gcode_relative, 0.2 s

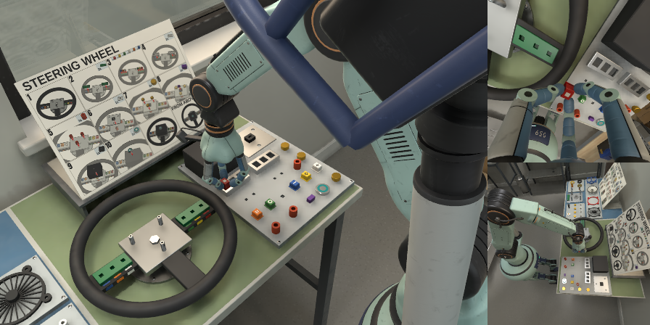R 446 5 110, 0 0 -100, -8 -100 0, 18, tips 0 -16 146, 15 9 146, -14 9 146. Base. Camera -85 494 823, 51 -53 -68, -75 -66 -5

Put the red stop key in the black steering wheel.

G91 G1 X14.0 Y25.7 Z0.0 A0.0 B0.0 C0.0 S3.2
